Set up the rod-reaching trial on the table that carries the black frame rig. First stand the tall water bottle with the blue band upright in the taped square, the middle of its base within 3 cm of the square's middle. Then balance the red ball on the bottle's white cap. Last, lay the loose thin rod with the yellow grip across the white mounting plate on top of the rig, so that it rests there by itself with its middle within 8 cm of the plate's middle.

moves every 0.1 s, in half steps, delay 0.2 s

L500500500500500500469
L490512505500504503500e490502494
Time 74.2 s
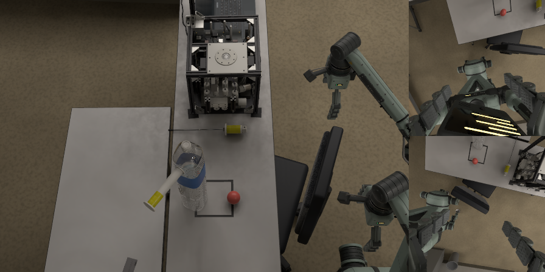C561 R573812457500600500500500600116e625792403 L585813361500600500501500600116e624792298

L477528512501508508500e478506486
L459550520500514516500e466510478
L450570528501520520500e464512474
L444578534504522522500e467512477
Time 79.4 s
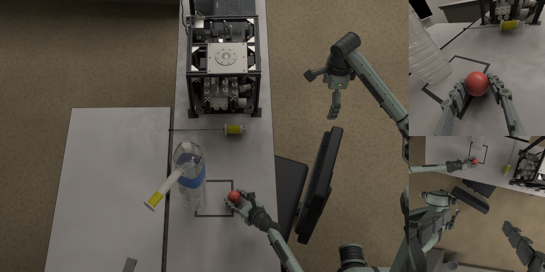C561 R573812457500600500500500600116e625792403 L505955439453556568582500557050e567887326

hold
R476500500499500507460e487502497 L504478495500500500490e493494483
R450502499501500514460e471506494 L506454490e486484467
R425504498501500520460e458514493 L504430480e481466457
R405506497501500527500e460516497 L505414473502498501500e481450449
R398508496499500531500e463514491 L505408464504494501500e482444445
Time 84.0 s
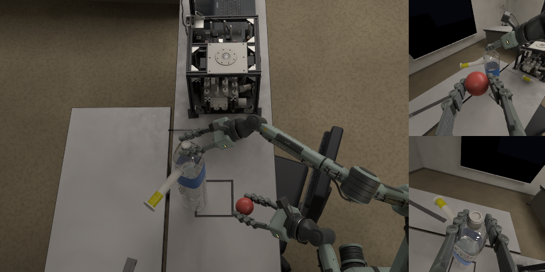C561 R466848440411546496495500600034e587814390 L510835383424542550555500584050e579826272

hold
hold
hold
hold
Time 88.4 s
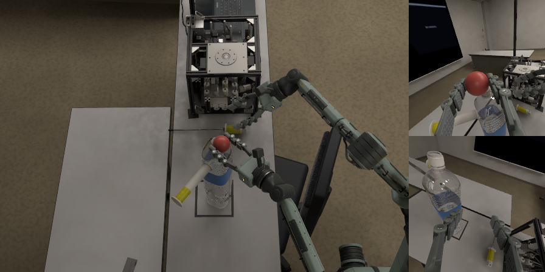C561 R507865477421559482478500598068e594809413 L493832434433516573574500568050e570839312

R509590560502512491500e479536543 L486514522
R507592556502512491500 L492520512
R507592553501514493500 L499512504502500501500
R507592556501514493500
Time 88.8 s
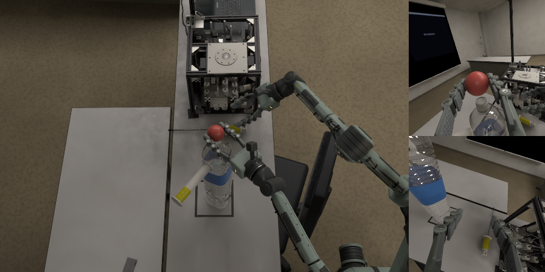C561 R508886491424564489486500599068e588817423 L490833441435509576576500565050e571845322

R507594559501514493500
R510598559501514493500
R508598558501512493500
R505598552501512496500
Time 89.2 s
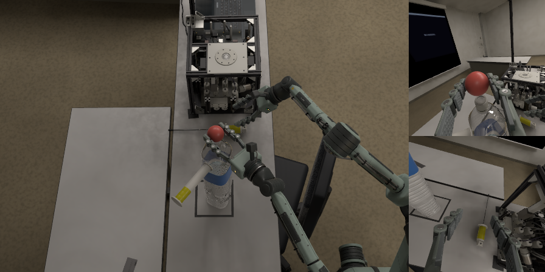C561 R510910505427569498497500600068e581831434 L490834442435508576576500565050e571846323

R502596541501510498500
R498592530502508501500
R494572516502506504500
R493548505500502506500e486540504
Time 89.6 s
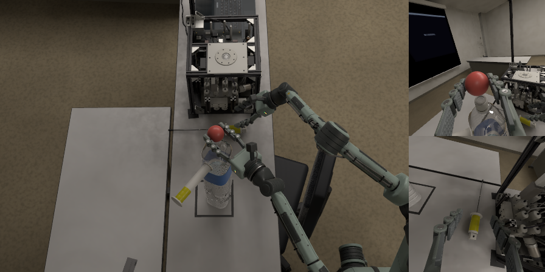C561 R511929514429570502503500600068e579842441 L490834442435508576576500565050e571846322

R496522499e487526494 L500500500
hold
hold
hold
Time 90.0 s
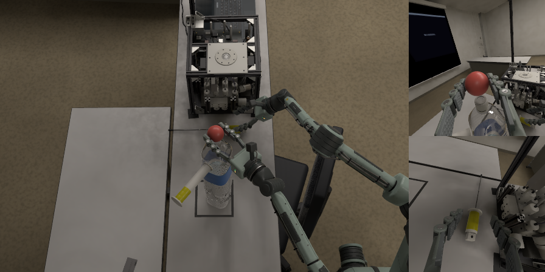C561 R510938515427568504505500600068e576851444 L490834442435508576576500565050e571846323

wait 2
L500502500
L498506499
L498510499
L498510499
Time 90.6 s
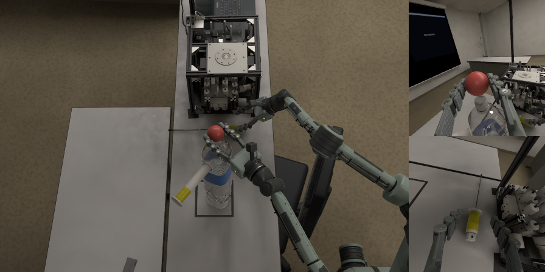C561 R510938515427568504505500600068e576851444 L490834442435508576576500565050e571846323

L500510500
L500510500
L500510500
L500510500
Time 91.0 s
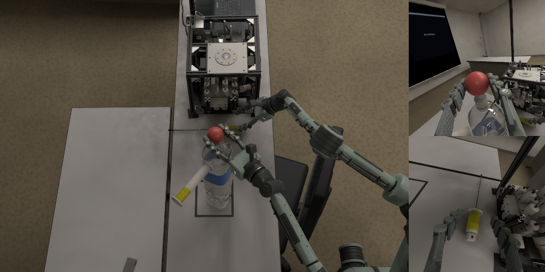C561 R510937515427568504505500600068e576851444 L490836442435508576576500565050e570847322

L500510500
L500510500
hold
L500500500
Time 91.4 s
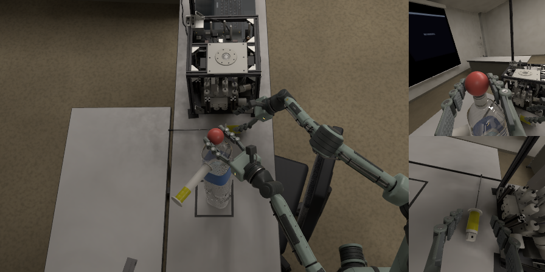C561 R510938515427568504505500600068e576851444 L490838442435508576576500565050e569848321

hold
hold
hold
hold
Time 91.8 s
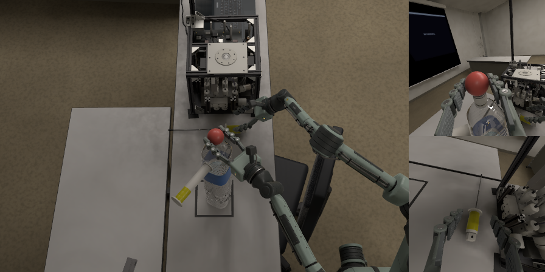C561 R510938515427568504505500600068e576851444 L490839442435508576576500565050e569848321

hold
L500500500500500500522
hold
hold
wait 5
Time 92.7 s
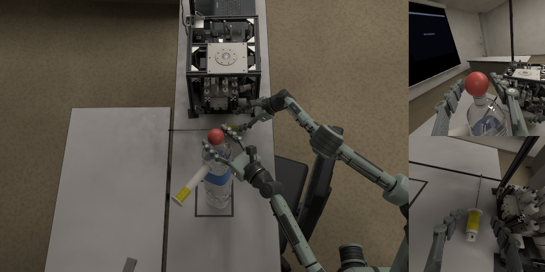C561 R510938515427568504505500600068e576851444 L490839442435508576576500565071e569848321

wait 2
R497518500500500500486 L510498485500500500513
R494536500e489534501 L525498468
R492546501e483550496 L536494452
R490548499e482554493 L547490446498500499500
